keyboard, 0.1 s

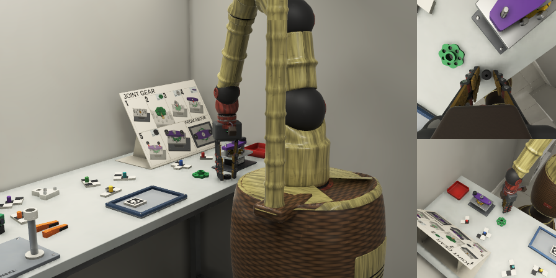R 57 579 1789, 0 100 0, 97 0 23, 35. Camera 599, 0 25 97, 100 1 0

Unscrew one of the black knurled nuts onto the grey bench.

> r9 w1 e1 z7
